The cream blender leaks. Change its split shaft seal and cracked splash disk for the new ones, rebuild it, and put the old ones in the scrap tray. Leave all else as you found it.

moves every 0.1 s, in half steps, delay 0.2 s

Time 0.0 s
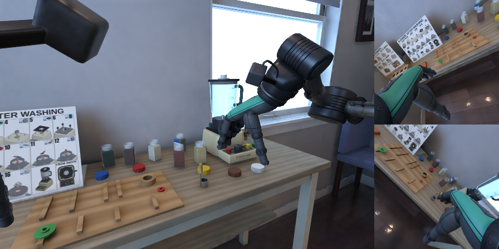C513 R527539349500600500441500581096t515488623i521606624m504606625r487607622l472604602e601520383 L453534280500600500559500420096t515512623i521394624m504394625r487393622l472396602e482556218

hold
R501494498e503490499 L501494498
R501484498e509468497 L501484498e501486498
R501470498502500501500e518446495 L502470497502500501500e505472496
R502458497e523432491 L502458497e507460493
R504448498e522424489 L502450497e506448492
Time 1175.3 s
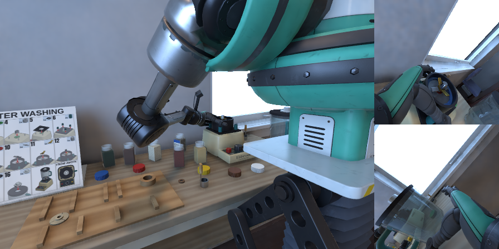C513 R625564446402503519519501598096t515464606i521630607m503631609r487631605l470624585e676485393 L537549466592537514515500401096t515521618i521385619m504384620r488384616l472387596e471522355

hold
R498500499
R496500499
R490500500
R487498501
R483498503
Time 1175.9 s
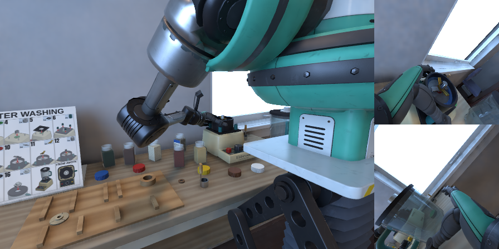C513 R624564446402503519519501598096t515464606i521630607m503631609r487631605l470624585e676486393 L537549466592537514515500401096t515521618i521385619m504384620r488384616l472387596e470522355

R481500504
R478500504
R478500504
R478500504
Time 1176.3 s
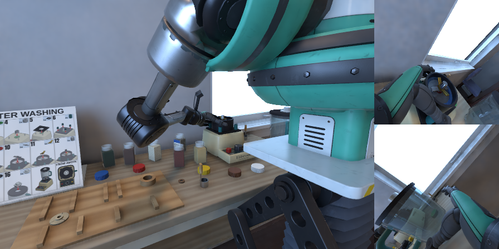C513 R621564446402503519519501598096t515464606i521630607m503631609r487631605l470624585e676486393 L537549466592537514515500401096t515521618i521385619m504384620r488384616l472387596e470522355

R478500504
R478500504
R478500504
R476500503
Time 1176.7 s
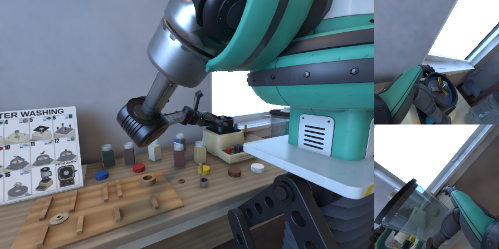C513 R616564447402503519519501598096t515464606i521630607m503631609r487631605l470624585e675487394 L537549466592538514515500401096t515521618i521385619m504384620r488384616l472387596e470522355

R479500502
R482500502
R486500503
R489498502
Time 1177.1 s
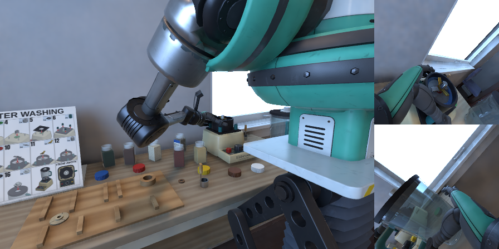C513 R612564448402503519519501598096t515464606i521630607m503631609r487631605l470624585e675488394 L537549466592537514515500401096t515521618i521385619m504384620r488384616l472387596e470522355

R493498503
hold
hold
hold
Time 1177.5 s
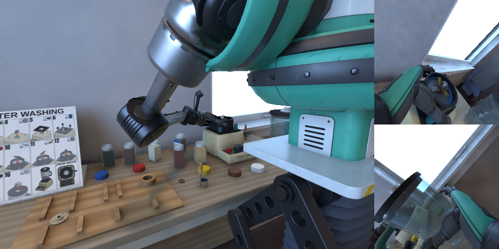C513 R610564449402503519519501598096t515464606i521630607m503631609r487631605l470624585e675489394 L537549466592537514515500401096t515521618i521385619m504384620r488384616l472387596e470522355

Rt500505506i500493506m501493506r500493506l502494506
Rt500511510i500487510m501487510r500487510l502490511
Rt500511509i500486510m500486510r500486510l501488511
Rt500510506i500487509m500487509r500486509l500488509
Rt500502502i500488507m500487507r500487507l500489508
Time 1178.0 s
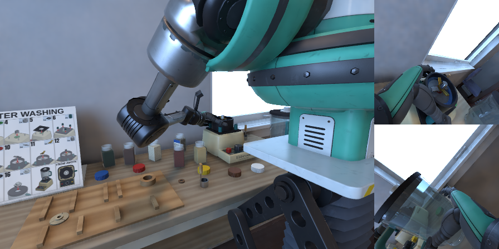C513 R610564449402503519519501598096t515471613i521621615m504621616r487622613l472615594e675489394 L537549466592537514515500401096t515521618i521385619m504384620r488384616l472387596e470522355

Rt500493494i500497502m500491504r500488505l500494504
Rt500507502i500493502m500498499r500499500l501500500
Rt501527510i499487503m500497498r501500500l500502499
Rt502542512i499478504m500494499r500499500
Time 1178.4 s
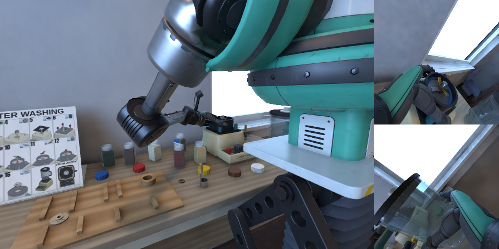C513 R610564449402503519519501598096t515470613i521611621m504610624r487608621l472603603e675488394 L537549466592538514515500401096t515521618i521385619m504384620r488384616l472387596e470522355

Ri499478505m500492501r500495501
Rt502540506i499469507m500484504r500494502l500498501
Rt502542506i500469508m500483505r500495502l500495503
Rt501542505i500468507m500483504
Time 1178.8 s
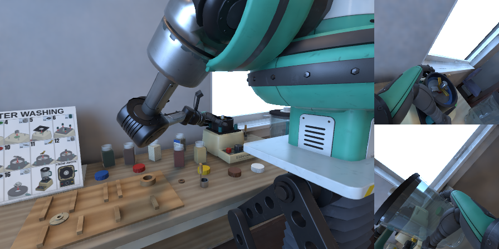C513 R610564448402503519519501598096t515480619i521610621m504610622r488609620l472606601e675489394 L537549466592537514515500401096t515521618i521385619m504384620r488384616l472387596e470522355

Rr500494502
hold
hold
R497494501t499541505i499467507r500493502
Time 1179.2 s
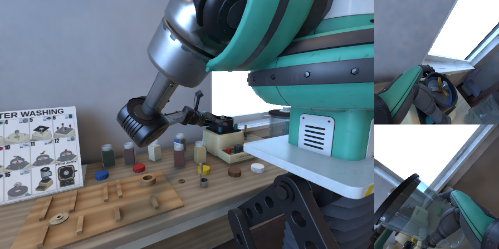C513 R610564448402503519519500598096t516481620i521610622m504610624r488608621l472601604e675489394 L537549466592538514515500401096t515521618i521385619m504384620r488384616l472387596e470522355

R497490501
R499478502t498540504i499466507r500492502l500497501
R500468500
R501454498t500539505i500465507r501492502l501500500
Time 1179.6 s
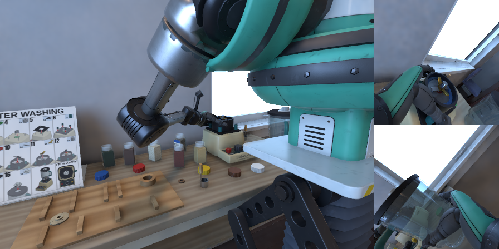C513 R610562449402504519519501598096t515481620i521611622m503610624r487609621l472601604e675487394 L537549466592537514515500401096t515521618i521385619m504384620r488384616l472387596e470522355

R501444498l500503498
R497436501m501483502l500501499
R493434500m501484502l500497501
R485434504500496500500r501491502l500497502
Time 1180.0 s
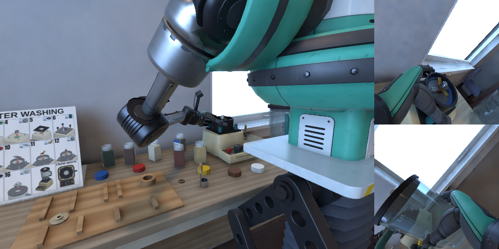C513 R610551449402504520520501598096t515481620i521611622m503610624r487609621l472601604e678478392 L537549466592537514515500401096t515521618i521385619m504384620r488384616l472387596e470522355

R478436507500492500500t499538505l500499501
R470440511502488501500
R466442511502484501500l500497501
R464444514501484503500
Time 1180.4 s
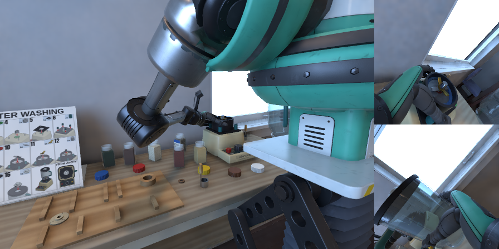C513 R606540450401504515515501599096t515481620i521611622m503610624r487608621l472601604e679469389 L537549466592537514515500401096t515521618i521385619m504384620r488384616l472387596e471522355

R463444516499484502500i500464507l499499501e504486488
R463446516500486500500
R464444514500486500500
R462448513500486500500t498537505l499498501
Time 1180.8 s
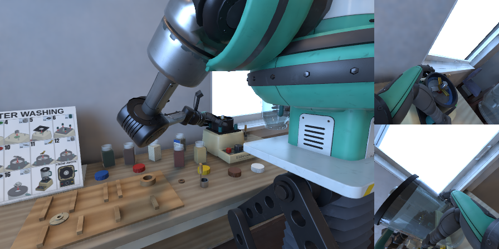C513 R598529453400504504504500600096t515481620i521611622m503610624r487608621l472601604e680466387 L537549466592538514515500401096t515521618i521385619m504384620r488384616l472387596e471522355

R458450515500484500500
R453458516500482500500
R449466518501478503500
R445474520501476503500
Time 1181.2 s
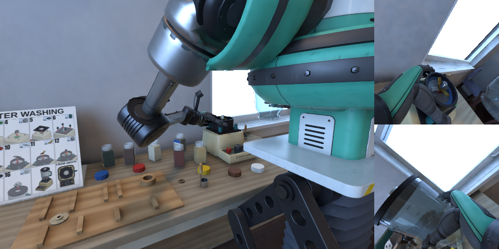C513 R590520455400504492492501600096t515480620i521610622m503610624r487608621l472601604e680465387 L537549466592537514515500401096t515521618i521385619m504384620r488384616l472387596e471522355

R442480521500474500500t498536504m501485501
R439486521500474500500
R436488522500474500500
R436490522500474500500t498535504i499463506r501490503
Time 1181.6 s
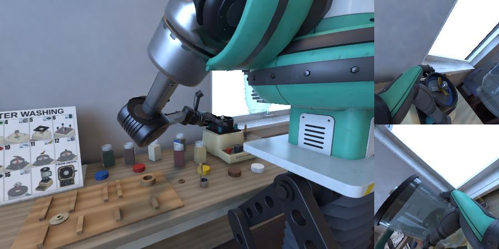C513 R576516459404504472472500596096t515481620i521611622m503610624r487608621l472601604e677473394 L537549466592538514515500401096t515521618i521385619m504384620r488384616l472387596e471522355

R440488524500474500500
R448490520497478501500e465532547
R455490515499482502500t498534504m502485501r501488503e465506547
R462490513500484500500e465490547
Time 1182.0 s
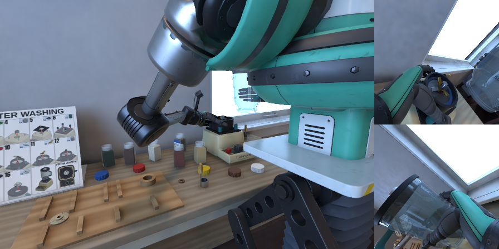C513 R566514463410503457457500590096t515481620i520610622m503610624r487608621l472601604e671483403 L537549466592538514515500401096t515521618i521385619m504384620r488384616l472387596e471522355

R460490512500480500500e459486552
R457494514500476500500e451486556
R450492516500476500500t497533504i500462506e444490556
R446492519500480500500e440494551
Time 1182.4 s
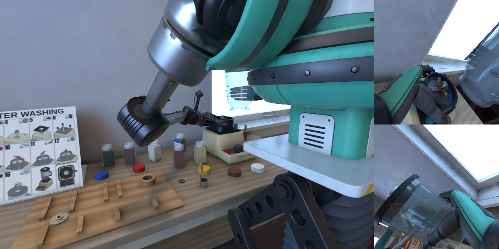C513 R558514465417503444444500583096t515481620i520610622m504610624r487608621l472600604e662482414 L537549466592537514515500401096t515521618i521385619m504384620r488384616l472387596e470522355

R441496515500482500500e435496548
R441500515500482500500e431496547
R449500514500484500500e436494541
R460502512500488500500e444492532
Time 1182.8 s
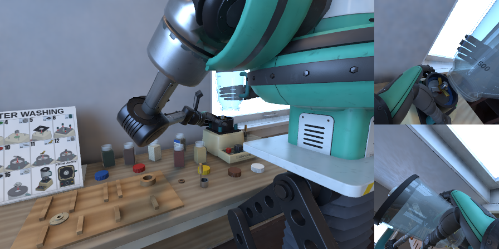C513 R547513468426503433433500574096t515481620i521610622m504610624r487608621l472600604e648480424 L537549466592537514515500401096t515521618i521385619m504384620r488384616l472387596e471522355

R473496508500492500500e459490520
R483498503500494500500e471492514
Rm501486501r501487503l499497501e485496507
R498498499
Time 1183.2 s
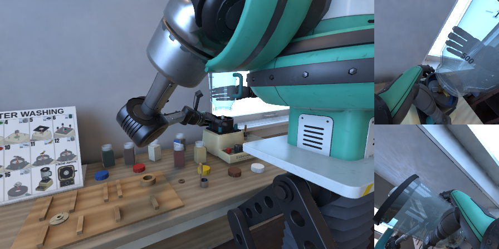C513 R540514470431504428428500569096t515481620i521610622m504610624r487608621l472600604e639479429 L537549466592537514515500401096t515521618i521385619m504384620r488384616l472387596e470522355

hold
hold
hold
hold
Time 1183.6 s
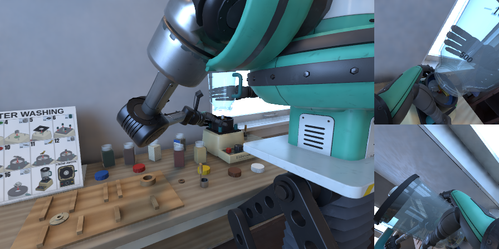C513 R540514470431504428428500569096t515480620i521610622m504610624r487608621l471600605e639479429 L537549466592537514515500401096t515521618i521385619m504384620r488384616l472387596e471522355

Ri500461506l500498501
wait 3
R499498497
R501500496
R502504497497500501500e495494504
R503506499e492494504
R502506501499500502500e491500503
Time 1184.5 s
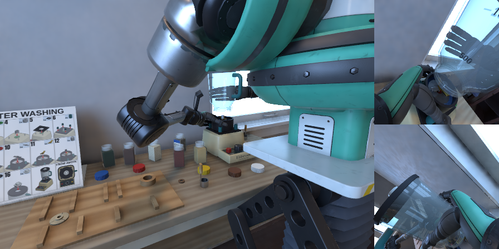C513 R540514469431504428428500569096t515480620i521610622m504610624r487608621l472600605e639478429 L537549466592537514515500401096t515521618i521385619m504384620r488384616l472387596e470522355

R501508498e494506501
R502510497499500502500e496506502
R502512497i500460506m501487501r502487503l499497501
R503508499499500502500
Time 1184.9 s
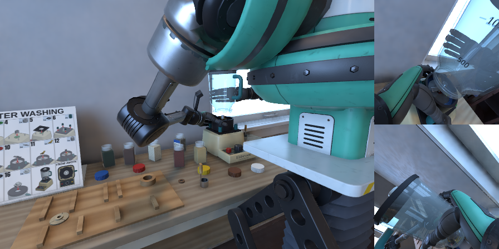C513 R541516469431503428428500569096t515480620i521610622m504610624r487608621l472600605e637479429 L537549466592537514515500401096t515521618i521385619m504384620r488384616l472387596e471522355

R502506501
R503510499499500502500
R501510498498500503500
R503510499
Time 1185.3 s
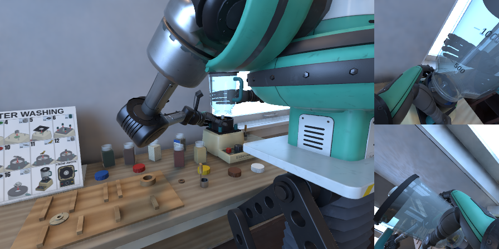C513 R541519470431502428427500569096t515480620i521610623m504610624r488607621l472599605e637480430 L537549466592538514515500401096t515521618i521385619m504384620r488384616l472387596e470522355

R503506499
R502502501
R500500500
Ri500459506m501488501r501486503
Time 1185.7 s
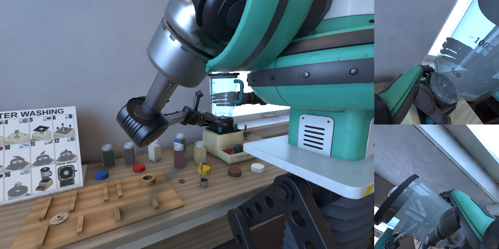C513 R542521470431500428428500569096t515480620i521610623m504610624r488607621l472599605e636482430 L537549466592537514515500401096t515521618i521385619m504384620r488384616l472387596e470522355

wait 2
R500498500
R500500500
R499500502
R499500502
